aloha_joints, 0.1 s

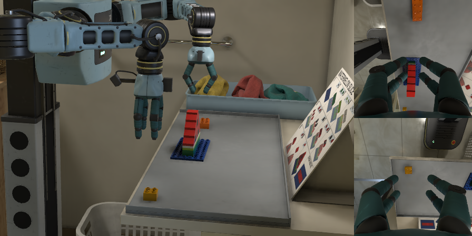R joints 66 101 -62 135 96 -90 -58, 318 -362 175, 0 0 -100, -4 100 0, 57, tips 19 -36 131, 19 37 131, -19 36 131, -19 -36 131. L joints 99 54 -97 124 -84 84 70, 388 151 169, 0 -6 -100, 100 1 0, 23, tips 19 20 131, 19 -20 131, -19 -19 131, -19 21 131. Torso joints 684. Base. Camera 552 -1675 559, -12 96 -26, 99 13 3
[1.736, 0.937, -1.688, 2.158, -1.462, 1.469, 1.223, 0.21, 0.019, 0.020, 0.131, 0.019, -0.020, 0.131, -0.019, -0.019, 0.131, -0.019, 0.021, 0.131, 1.150, 1.765, -1.090, 2.348, 1.671, -1.564, -1.013, 0.51, 0.019, -0.036, 0.131, 0.019, 0.037, 0.131, -0.019, 0.036, 0.131, -0.019, -0.036, 0.131, 0.684, 0.000, 0.000, 0.000]

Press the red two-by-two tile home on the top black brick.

[1.752, 0.690, -1.698, 2.073, -1.447, 1.458, 1.362, 0.14, 0.019, 0.016, 0.131, 0.019, -0.015, 0.131, -0.019, -0.014, 0.131, -0.019, 0.017, 0.131, 1.154, 1.766, -1.085, 2.347, 1.679, -1.570, -1.015, 0.51, 0.019, -0.037, 0.131, 0.019, 0.036, 0.131, -0.019, 0.036, 0.131, -0.019, -0.037, 0.131, 0.681, 0.000, 0.000, 0.000]
